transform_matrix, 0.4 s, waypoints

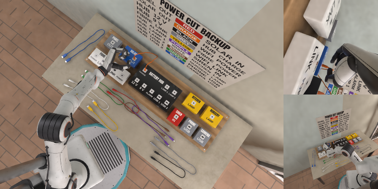R 675 436 92, 87 -35 -35, 37 93 2, 11, tips 24 44 154, 25 90 157, 9 62 105, -14 57 94, -30 55 85. Base. Camera 529 49 1277, 7 13 -99, 86 -51 0
matrix: -0.319 0.374 0.871 0.675 0.144 0.927 -0.345 0.436 -0.937 0.015 -0.350 0.092; gripper: 0.011; thumb: 0.024 0.044 0.154; index: 0.025 0.090 0.157; middle: 0.009 0.062 0.105; ring: -0.014 0.057 0.094; little: -0.030 0.055 0.085
base: 0.000 0.000 0.000

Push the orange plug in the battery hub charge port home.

matrix: -0.360 0.432 0.827 0.675 0.168 0.902 -0.398 0.407 -0.918 -0.005 -0.397 0.112; thumb: 0.023 0.045 0.155; index: 0.024 0.090 0.157; little: -0.030 0.056 0.084
